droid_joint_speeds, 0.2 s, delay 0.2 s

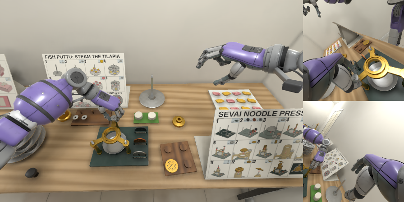R joints 33 59 -10 119 90 -52 -18, 450 -183 362, 32 38 -87, 56 66 50, 60, tips 15 10 124, 24 85 125, 7 85 125, -10 40 66. L joints 52 39 -45 80 89 -80 -73, 448 169 122, 0 0 -100, 9 100 0, 17, tips 23 -31 124, 25 -63 126, 5 -61 124, -10 -43 56. Torso joints 526. Base. Head 0 48. Camera 99 0 621, 67 0 -74, 0 -100 0

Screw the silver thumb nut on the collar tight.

[0.01, -0.02, -0.01, -0.04, 0.02, -0.01, -0.04, 0.38, 0.000, 0.000, 0.000, 0.000, 0.000, 0.000, 0.000, 0.000, 0.000, 0.000, 0.000, 0.000, 0.02, -0.03, -0.01, -0.04, -0.01, -0.01, -0.01, 0.98, 0.000, 0.000, 0.000, 0.001, -0.011, 0.007, 0.000, 0.000, 0.000, 0.000, 0.000, 0.000, 0.000, -0.002, 0.000, 0.00, 0.00, 0.00]
